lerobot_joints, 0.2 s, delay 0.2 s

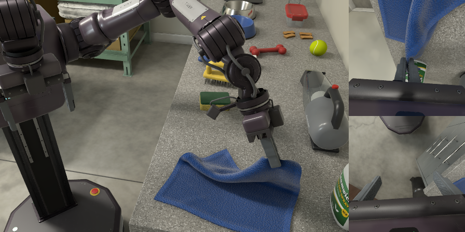R joints 147 10 -102 96 -84 55 173, 375 13 1111, 0 0 -100, 0 100 0, 110. L joints -48 138 45 71 -57 13 160, 697 395 1032, 55 10 -83, -56 78 -27, 4. Torso joints 618. Camera 977 -53 1527, -65 44 -62, 55 83 1
{"right_j1.pos": 146.6, "right_j2.pos": 9.9, "right_j3.pos": -102.1, "right_j4.pos": 96.0, "right_j5.pos": -83.8, "right_j6.pos": 55.0, "right_j7.pos": 173.0, "right_grip.pos": 100, "left_j1.pos": -48.2, "left_j2.pos": 138.1, "left_j3.pos": 45.2, "left_j4.pos": 71.1, "left_j5.pos": -57.2, "left_j6.pos": 12.6, "left_j7.pos": 159.5, "left_grip.pos": 4, "t1.pos": 617.8}

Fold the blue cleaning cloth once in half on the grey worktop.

{"right_j1.pos": 146.5, "right_j2.pos": 10.0, "right_j3.pos": -102.2, "right_j4.pos": 96.0, "right_j5.pos": -83.8, "right_j6.pos": 55.0, "right_j7.pos": 172.8, "right_grip.pos": 100, "left_j1.pos": -39.0, "left_j2.pos": 130.9, "left_j3.pos": 41.1, "left_j4.pos": 76.3, "left_j5.pos": -64.3, "left_j6.pos": 14.4, "left_j7.pos": 152.3, "left_grip.pos": 0, "t1.pos": 617.8}
